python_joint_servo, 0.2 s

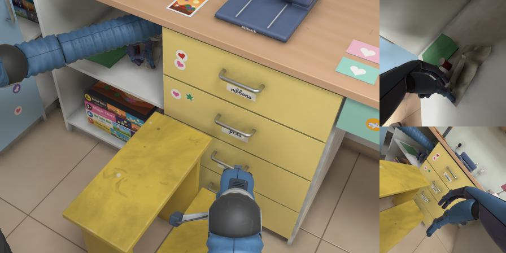R joints 74 32 -67 114 59 -55 10, 677 87 637, 9 19 -98, 42 88 21, 65, tips 15 1 143, 24 81 142, 6 81 142, -9 31 71. L joints 38 49 -6 69 19 -113 123, 635 831 421, 4 -4 -100, 78 -63 6, 34, tips 15 -16 144, 24 -65 142, 6 -66 142, -9 -32 70. Torso joints 134. Camera 457 -385 1448, 18 65 -74, 97 -24 3
right.servo_j([1.298, 0.557, -1.174, 1.984, 1.027, -0.961, 0.180])
right.gripper.move(0.065)
right.move_thumb(0.015, 0.001, 0.143)
right.move_index(0.024, 0.081, 0.142)
right.move_middle(0.006, 0.081, 0.142)
right.move_ring(-0.009, 0.031, 0.071)
left.servo_j([0.663, 0.849, -0.103, 1.208, 0.331, -1.976, 2.143])
left.gripper.move(0.034)
left.move_thumb(0.015, -0.016, 0.144)
left.move_index(0.024, -0.065, 0.142)
left.move_middle(0.006, -0.066, 0.142)
left.move_ring(-0.009, -0.032, 0.070)
torso.move(0.134)

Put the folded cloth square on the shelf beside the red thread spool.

right.servo_j([1.299, 0.557, -1.173, 1.984, 1.027, -0.962, 0.181])
left.servo_j([0.663, 0.846, -0.112, 1.209, 0.327, -1.978, 2.140])
left.gripper.move(0.054)
left.move_thumb(0.015, -0.003, 0.142)
left.move_index(0.024, -0.080, 0.142)
left.move_middle(0.006, -0.076, 0.142)
left.move_ring(-0.009, -0.031, 0.070)
